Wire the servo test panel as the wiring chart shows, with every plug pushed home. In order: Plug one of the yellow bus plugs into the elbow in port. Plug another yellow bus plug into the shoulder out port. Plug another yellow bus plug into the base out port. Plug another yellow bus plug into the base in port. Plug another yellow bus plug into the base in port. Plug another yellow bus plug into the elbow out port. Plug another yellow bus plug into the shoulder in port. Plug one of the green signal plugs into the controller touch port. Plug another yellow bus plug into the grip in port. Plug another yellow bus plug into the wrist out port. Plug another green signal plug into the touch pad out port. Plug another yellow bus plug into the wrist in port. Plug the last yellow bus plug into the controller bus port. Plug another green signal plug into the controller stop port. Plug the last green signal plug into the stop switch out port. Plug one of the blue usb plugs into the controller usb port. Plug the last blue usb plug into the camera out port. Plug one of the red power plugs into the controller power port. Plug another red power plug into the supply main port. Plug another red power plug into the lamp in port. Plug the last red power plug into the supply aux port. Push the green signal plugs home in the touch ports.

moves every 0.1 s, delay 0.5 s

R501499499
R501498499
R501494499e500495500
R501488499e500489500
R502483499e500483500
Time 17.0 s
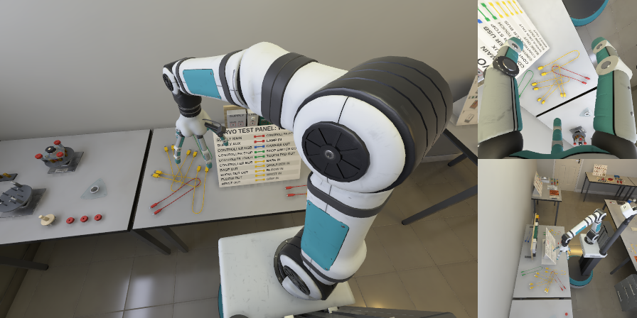C553 R471622360500600500401500485158t500410647i585472647m553573647r447573647l415472647e535529286

R502480499e500480500
R501476499e500479500
R501473499e500479499
R501475499e500479500
R502478500e500479500
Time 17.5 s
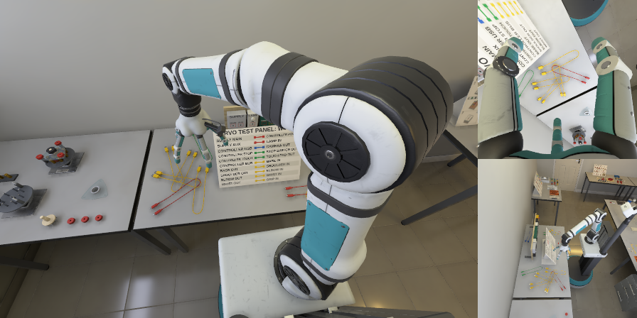C553 R471622360500600500401500485158t500410647i585472647m553573647r447573647l415472647e535529286

R501479500e499480501
R501479499e500480500
R501480499e500480500
R502479499e500480500
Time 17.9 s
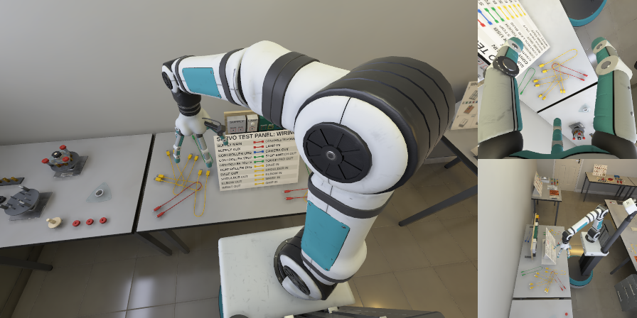C553 R471621360500600500401500485158t500410647i585472647m553573647r447573647l415472647e535529286

R502479499e500480500
R501479499e500480500
R501480499e499480500
R501480499e500480500
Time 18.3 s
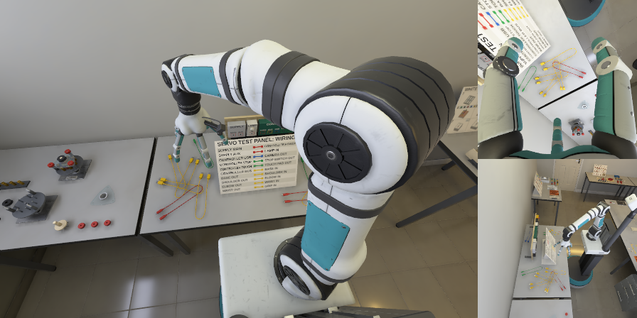C553 R471620360500600500401500485158t500410647i585472647m553573647r447573647l415472647e535529286

R502479499e500480500
R502479499e500480500
R502478499e500480500
R501480499e499480501
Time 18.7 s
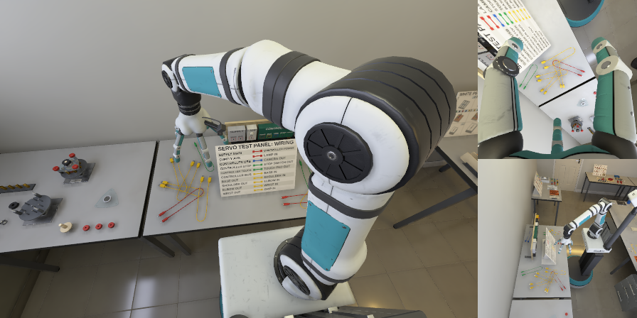C553 R471620360500600500401500485158t500410647i585472647m553573647r447573647l415472647e535529286

R501480500e499480501
R501480499e500480500
R502480499e500480500
R502482499e499480501
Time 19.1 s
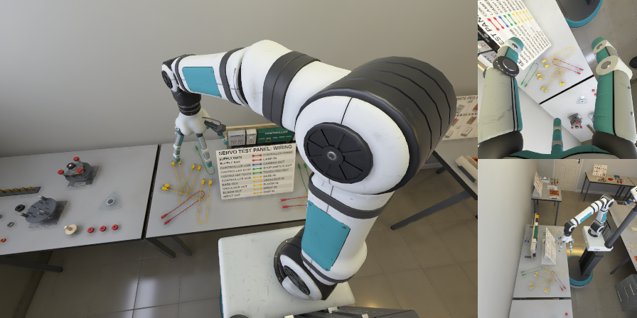C553 R471620360500600500401500485158t500410647i585472647m553573647r447573647l415472647e535529285

R502487499e499483502
R501493499e499490501
hold
hold
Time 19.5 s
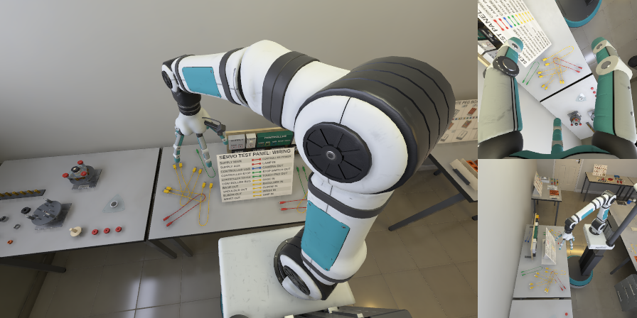C553 R471621360500600500401500485158t500410647i585472647m553573647r447573647l415472647e535529286

hold
hold
hold
B503500500
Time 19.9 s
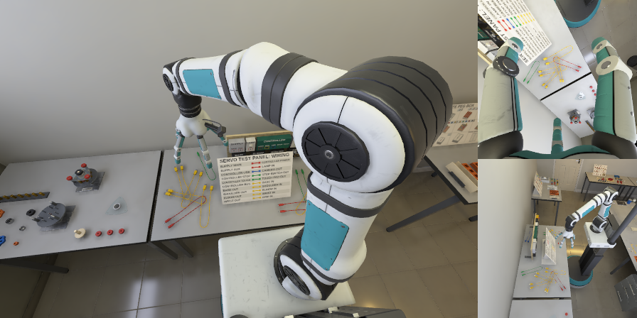C553 R471622360500600500401500485158t500410647i585472647m553573647r447573647l415472647e535529286

B510501500
B520502500
B531504500
B539504501
B543505501
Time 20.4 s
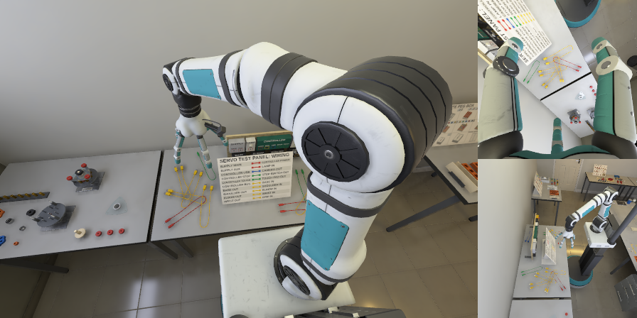C553 R471622360500600500401500485158t500410647i585472647m553573647r447573647l415472647e535529286

B545505500
B544505500
B540504500
B534503500
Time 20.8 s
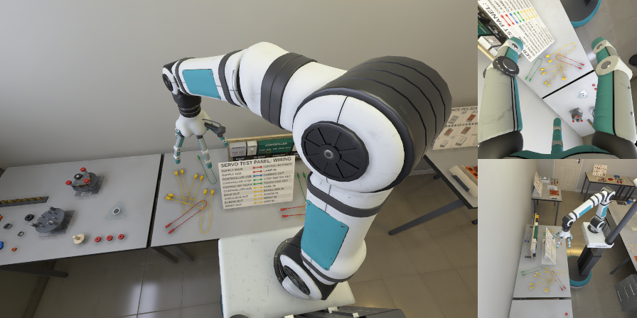C553 R471622360500600500401500485158t500410647i585472647m553573647r447573647l415472647e535529285

B525503500
B515502500
hold
hold
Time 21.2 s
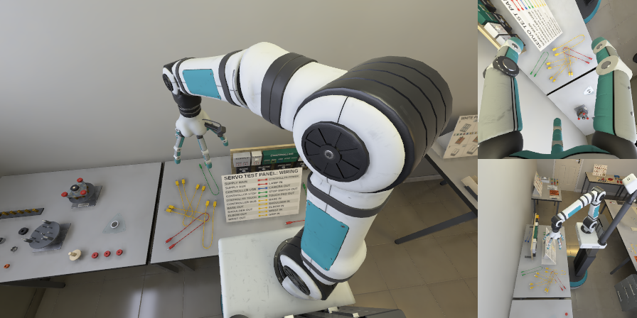C553 R471622360500600500401500485158t500410647i585472647m553573647r447573647l415472647e535529283

hold
hold
hold
hold
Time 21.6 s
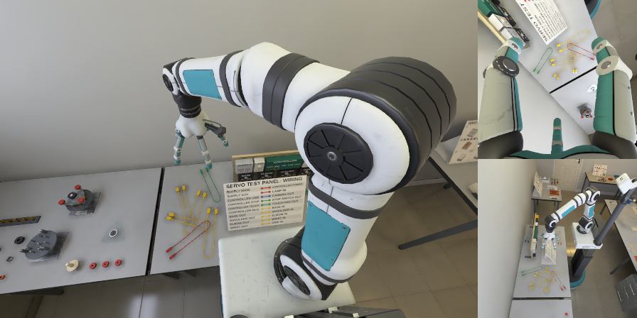C553 R471622359500600500401500486158t500410647i585472647m553573647r447573647l415472647e535529284

hold
hold
Rt500503500i497501500m498497500r502497500l503501500
Rt500509502i490503503m494491503r506491503l510503503
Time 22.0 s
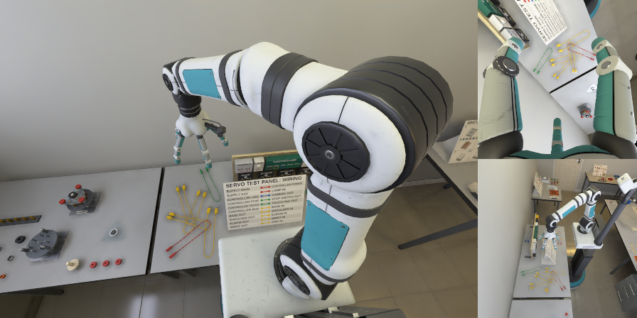C553 R471622360500600500401500485158t500410647i585472647m553573647r447573647l415472647e535529286

Rt500535507i476508506m485480506r515480506l524508506
Rt500540506i476508505m485480505r515480505l524508505
Rt500541502i476508503m485480503r515480503l524508503
Rt500544491i482506500m489484500r511484500l518506500
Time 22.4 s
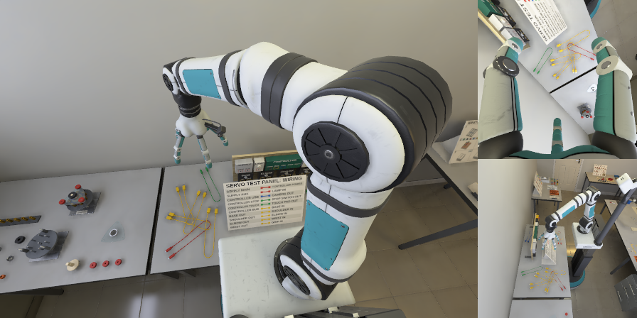C553 R471622360500600500401500485158t500410647i585472647m553573647r447573647l415472647e535529286

Rt500544483i486505499m491488499r509488499l514505499
Rt500541476i489504498m493490498r507490498l511504498
Rt500533473i491503497m494492497r506492497l509503497
Rt500525478i492502497m495494497r505494497l508502497
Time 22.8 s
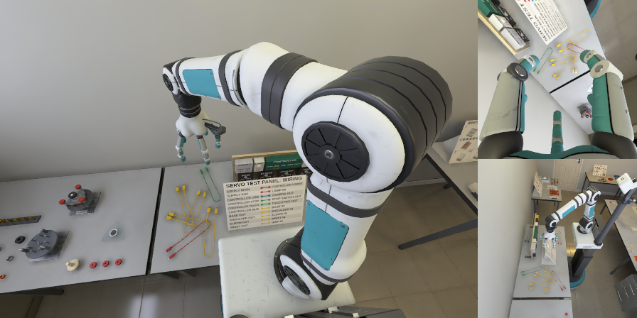C553 R471622360500600500401500485109t500446653i563479652m539554652r461554652l437479652e535529286

Rt500520481i493502496m496494496r504494496l507502496
Rt500517482
Rt500511483
Rt500505489
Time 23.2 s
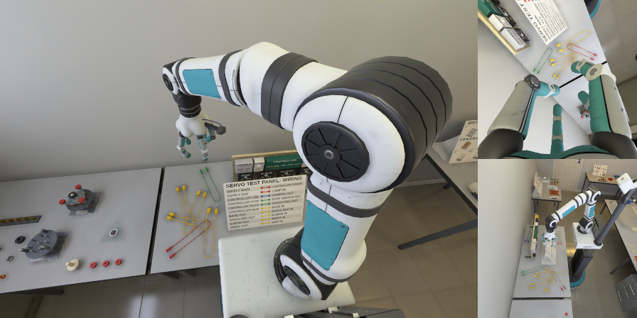C553 R471622360500600500401500485049t500498634i546485651m528539651r472539651l454485651e535529286

R502499499
R503498498
hold
R502499499
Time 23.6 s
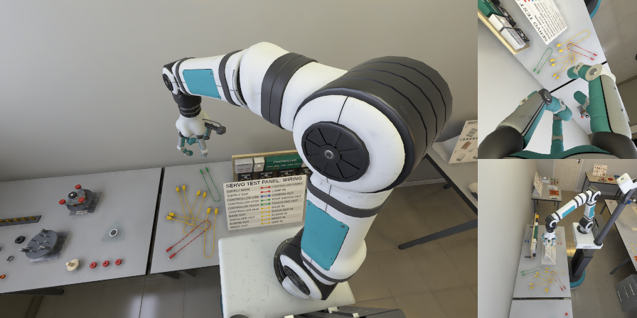C553 R471622360500600500401500485053t500525608i538488647m523532647r477532647l462488647e535529286

hold
hold
Rl510503502
hold
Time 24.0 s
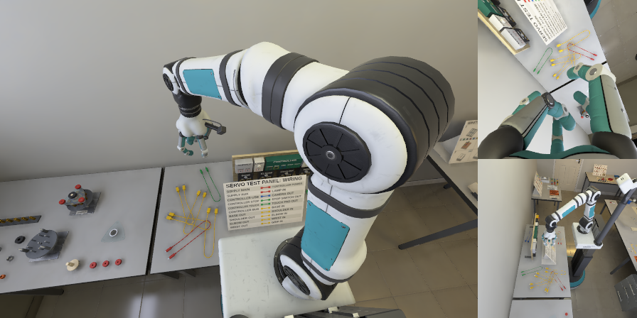C553 R471622360500600500401500485055t500528600i537488646m523531646r477531646l463488646e535529286

Rl521507492
Rl521507491
Rl520507490
Rl518506488
Rl517506486
Rl516505485
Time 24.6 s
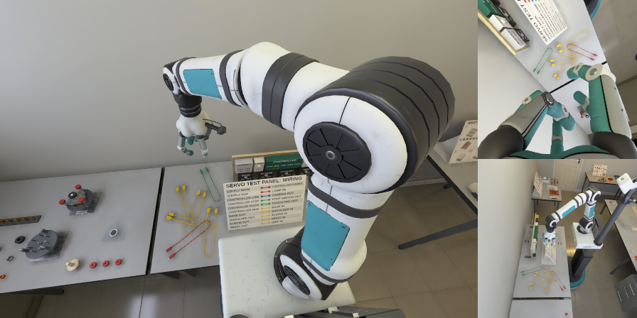C553 R471622360500600500401500485055t500528600i537488646m523531646r477531646l468490648e535529286

Rl515505484
Rl513504483
Rl512504482
Rl510503482
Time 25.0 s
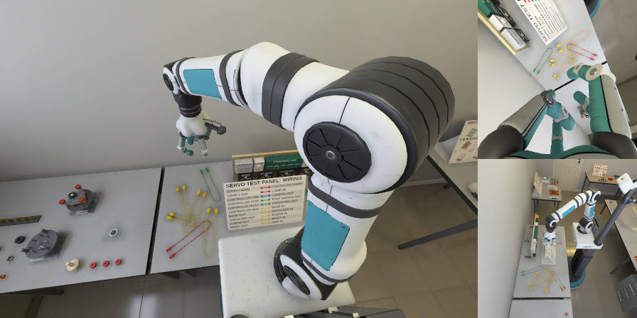C553 R471622360500600500401500485055t500528600i537488646m523531646r477531646l492497637e535529286

Ri490503500m493491500r506492500l509503482
Rm494492502l507502483
Ri491503500m488484493
Rm487483491l506501485
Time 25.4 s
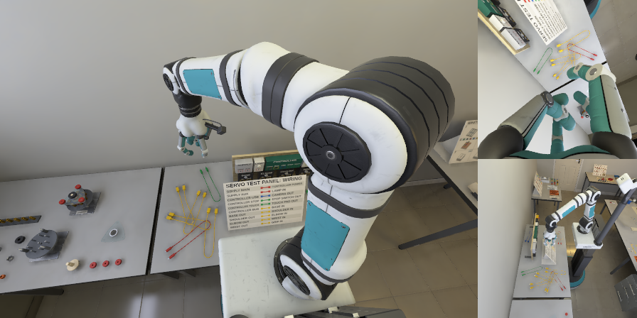C553 R471622360500600500401500485055t500528600i537488646m523531646r477531646l510503619e535529286

Rm488483490
Rm489484487
Rm490485486
Rm490486485
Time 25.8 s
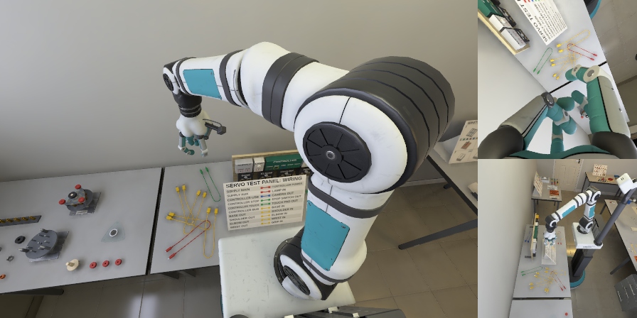C553 R471622360500600500401500485048t500530595i531490647m519526647r481527647l515505610e535529286

Rm491488484
Rm491489483
Rm491489483
Rl505501485
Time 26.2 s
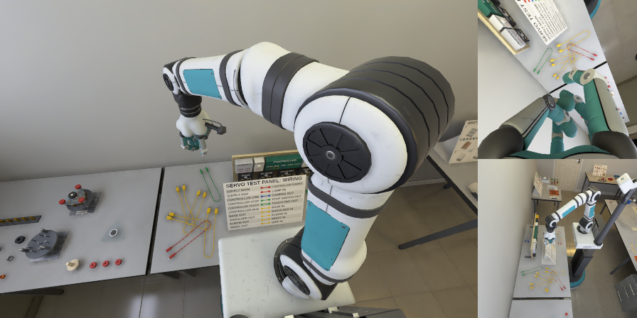C553 R471622360500600500401500485030t500530593i527491646m505507637r483523646l515506611e535529286

Rm491490483
Ri492503500r505493500
hold
Rm491490483
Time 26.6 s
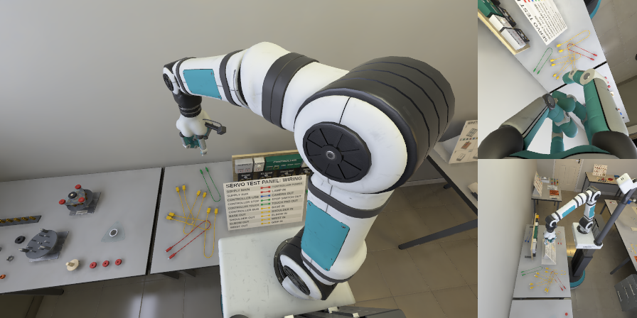C553 R471622360500600500401500485026t500530592i527491646m500497628r483523646l515506610e535529286

hold
hold
Rm490490483l505500485
hold
hold
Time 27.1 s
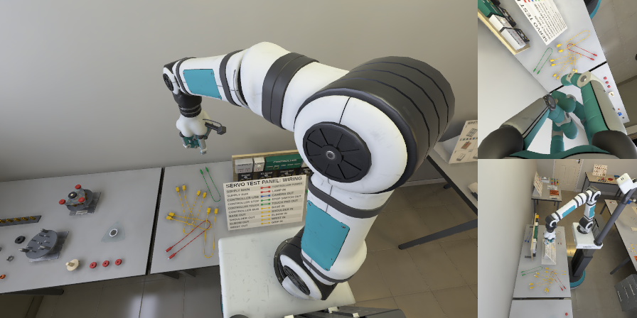C553 R471622360500600500401500485022t500531591i521493647m500496627r487518647l515506609e535529286

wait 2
R512502500500505499500
R523506501499510498500
R535509503498518498500
R543512504499525498500
R548514504499529497500
R551514504498531496500
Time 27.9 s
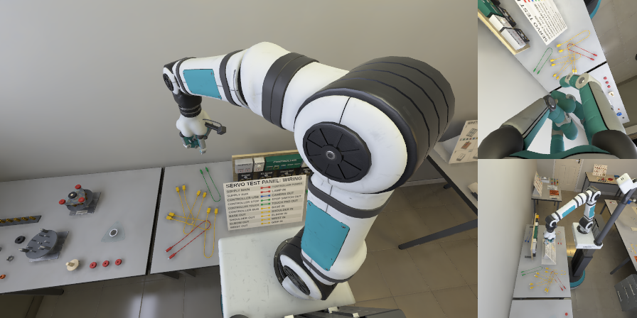C553 R472622360500600500401500486022t500531591i519494646m499496627r488517646l515506608e535529286

R552514505498530496500m490490483
R552515505499529496500
R553516505498529495500
R553516505498528494500
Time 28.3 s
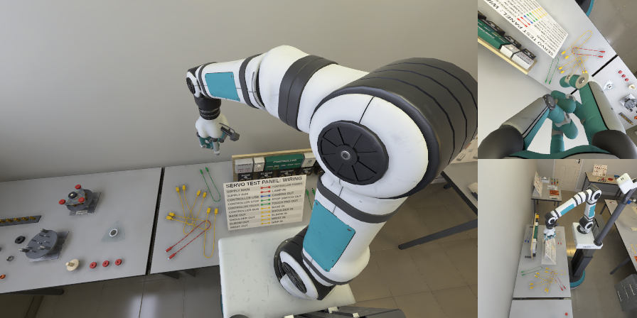C553 R487627361503600497402503517022t500531591i519494646m499495626r488517646l515506608e538528284

R553516506498527494500
R554516506498527495500
R555516506499527495500
R555516505499526495500
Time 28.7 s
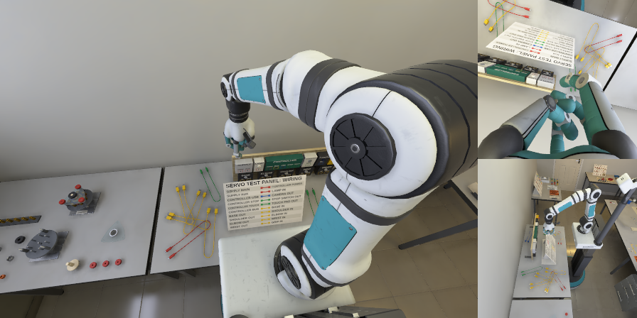C553 R510634364506600492420509559022t500531590i519494646m499495627r488517646l515506608e542528283

R555517504499525495500
R555518503499525495500
R554519500499525496500
R553520496498525496500
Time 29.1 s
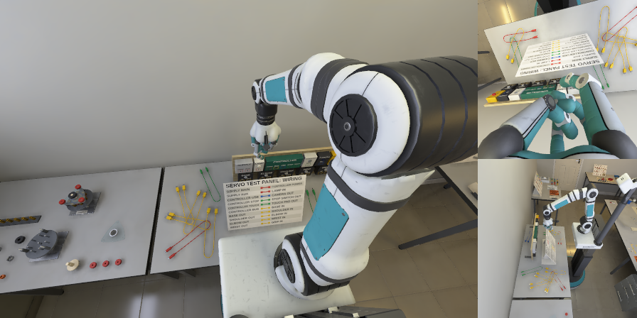C553 R533641366508599485452517586022t500531591i519494646m499495627r488517646l515506608e544529288

R552523492497524496500
R550525488497524497500
R548527484497524497500
R546529481496524498500
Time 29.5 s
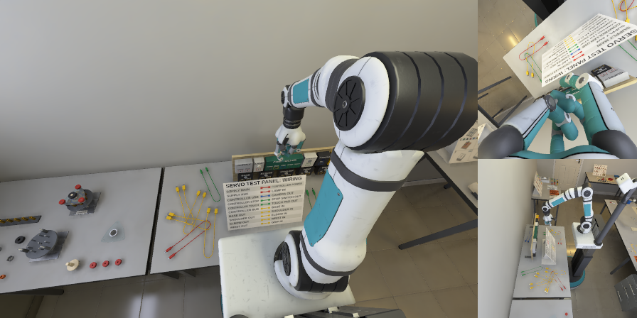C553 R557649368508598480490521597022t500531590i519494646m499495627r488517646l515506608e547530296

R543531478496525499500
R542531476496525499500
R540532474497525498500
R538533473497526499500
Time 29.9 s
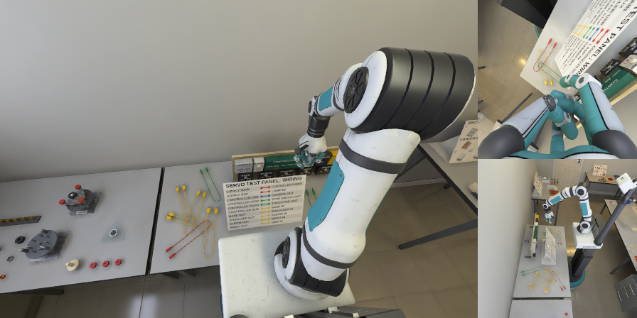C553 R578660364503596473527525593022t500531591i519494646m499495627r488517646l515506608e555534304

R534536473497526500500
R529538473497527500500
R521542472498528500500
R513544472498528501500
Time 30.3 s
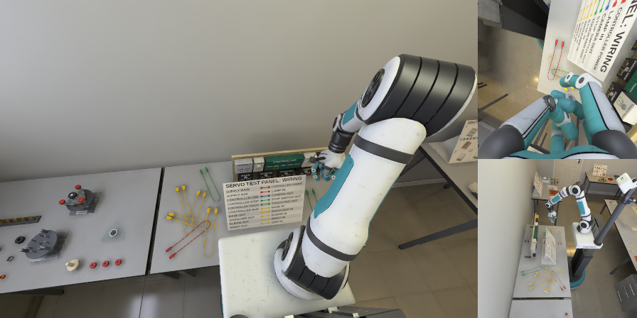C553 R597674354492594467560530574022t500531590i519494646m499495627r488517646l515506608e567540312

R504546474497528502500
R497547476496529503500
R490546478496530503500
R487544479496531503500
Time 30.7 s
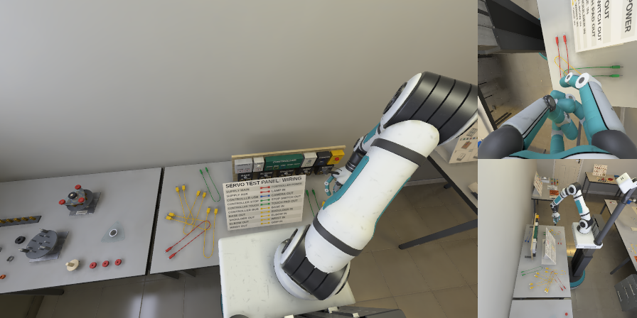C553 R610691343478593469584534542022t500531591i519494646m499495626r488517646l515506608e583549316

R486541480496530503500
R487537482497527502500
R489530486497520501500
R491522489497513500500
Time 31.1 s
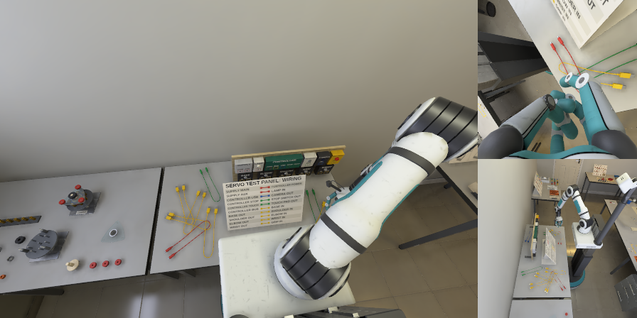C553 R611711333462590477592539500022t500531591i519494646m499494626r488517646l515506608e599562318

R495512494499507500500
hold
hold
hold
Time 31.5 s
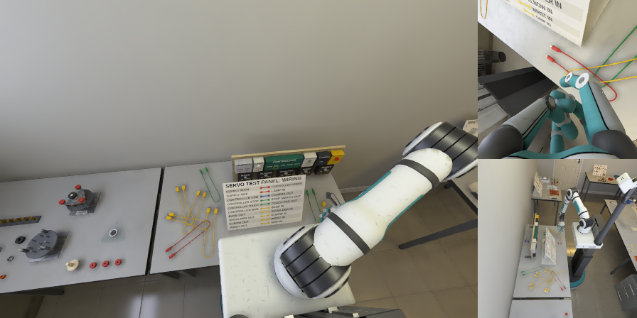C553 R605729325451587490582541460022t500531590i519494646m499494626r488517646l515506608e611575316

hold
hold
hold
R498499499
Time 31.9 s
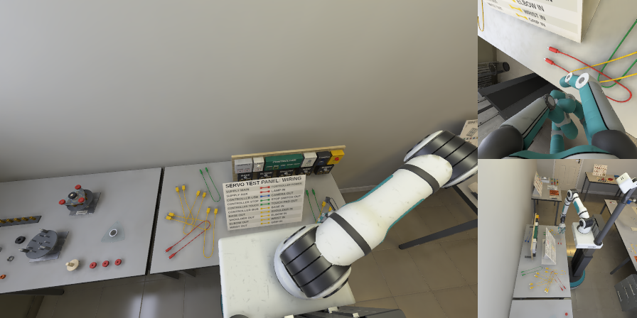C553 R604734323450586493577541452022t500531591i519494646m499494626r488517646l515506607e615581315

R497500500
R497500500
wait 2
R492507498
R483515497m490491483
R475523497
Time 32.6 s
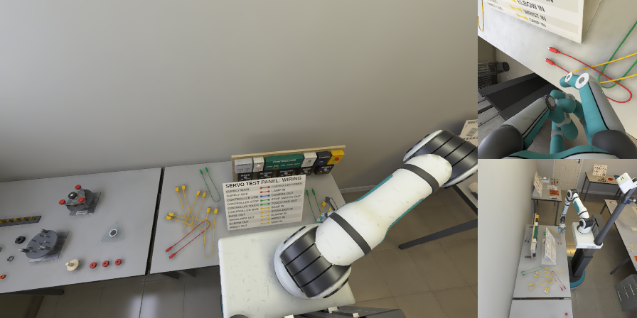C553 R603734323450586493578541452023t500531591i519494646m499494626r488517646l515506608e615580315

R472527497
R474525496
R480519496500500499500
R489510498
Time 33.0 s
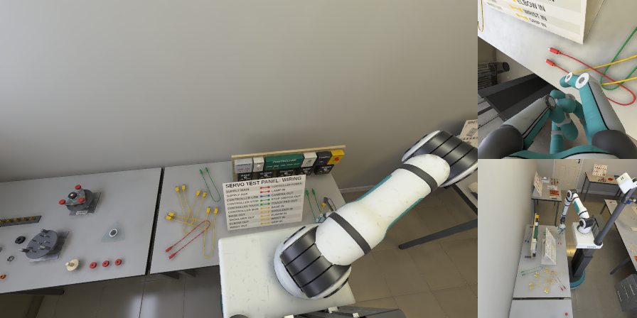C553 R601736323450586493577541452022t500531590i519494646m499494626r488517646l515506608e615581316

hold
R499499499
hold
hold
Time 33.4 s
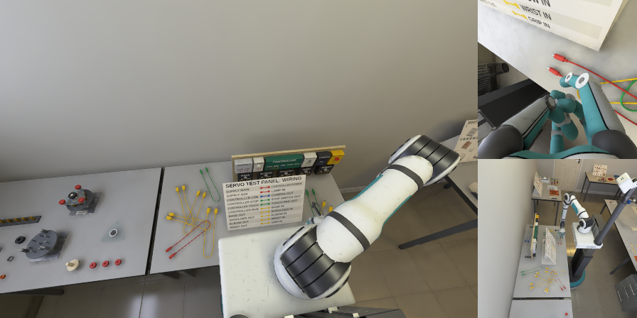C553 R590747322450586493578541452023t500531591i519494646m499494626r488517646l515506608e615590321

hold
R494507498500501500500
R488516495500502500500
R486523494500502500500
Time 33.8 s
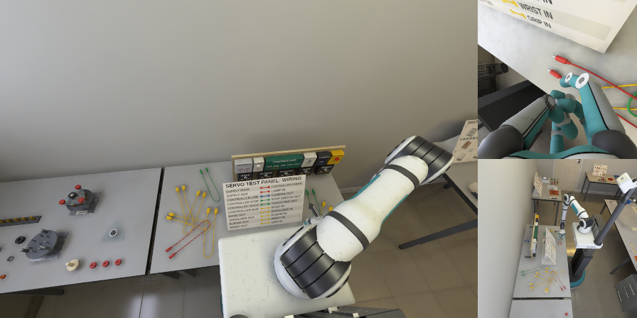C553 R588749321451587493578540452023t500531590i519494646m500494626r488517646l515505607e615593322

R488526495500502500500
R493523497
R497517498
R499508499l505501486
R499502499
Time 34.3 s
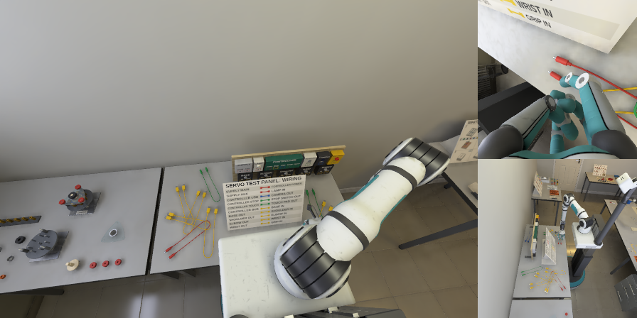C553 R586752321450587493577540451023t500531590i519494646m499494626r488517646l515506608e615596323

Ri501500501
Ri502500501
Rr501501501
Ri504500502
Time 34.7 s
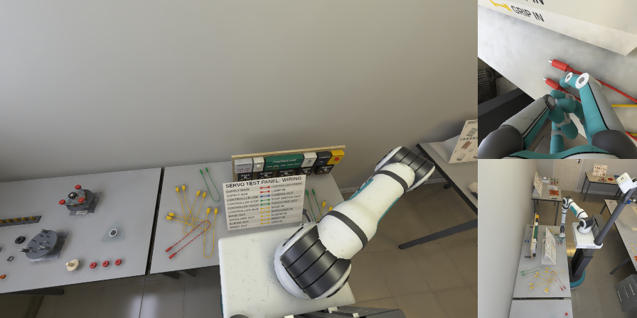C553 R583762319450586494576540449023t500531591i519494646m500494626r488517646l515505607e616606324

Rr501502502
Ri505500502
Rr501503502
R499500500i505501502r500504501
R499500500500498500500i505501501
Rr499505499
R500500500
R500500500
Ri498499500r499497501
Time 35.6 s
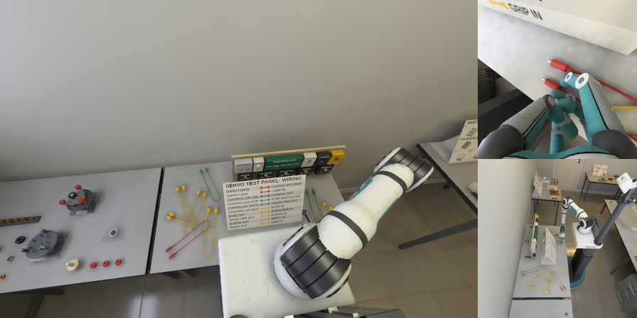C553 R583763319450587494576540449022t500531591i520493647m500494626r489516647l515505607e616607325

Ri496499500r499493501
Ri495499500r500491501
Ri498500500r501494500
Ri501501500r501501500
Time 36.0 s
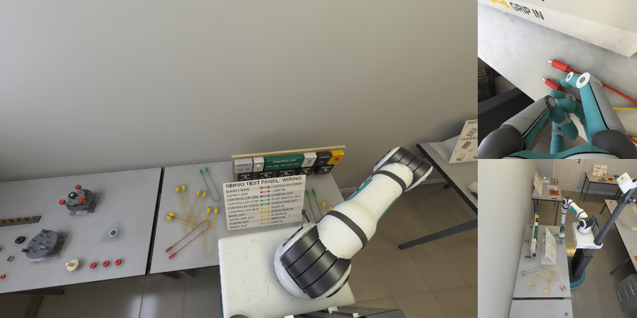C553 R583762319450586493577540451024t500531590i521494647m500494626r488519646l515505607e616606325

Rm489491483r501504499
hold
hold
Ri501500500
